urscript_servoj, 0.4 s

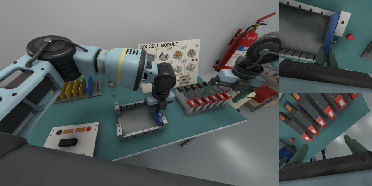R joints 123 54 -88 102 -84 97 -125, 501 -297 163, -1 0 -100, -12 -99 0, 110. L joints 124 8 -103 96 98 -78 110, 439 -30 78, -2 0 -100, 40 -91 0, 11. Torso joints 420. Base. Head 9 48. Camera 185 12 477, 66 11 -74, 16 -99 0
servoj([2.1419, 0.9425, -1.5440, 1.7790, -1.4660, 1.6906, -2.1788]) # right
rq_move(0) # right
servoj([2.1600, 0.1397, -1.7911, 1.6679, 1.7189, -1.3581, 1.9113]) # left
rq_move(229) # left
set_torso([0.420])
set_base([0.000, 0.000, 0.0000])
set_head([0.1576, 0.8322])

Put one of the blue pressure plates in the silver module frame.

servoj([2.1478, 0.1406, -1.7996, 1.6704, 1.7039, -1.3486, 1.9153]) # left
rq_move(198) # left
set_base([0.000, 0.000, 0.0002])
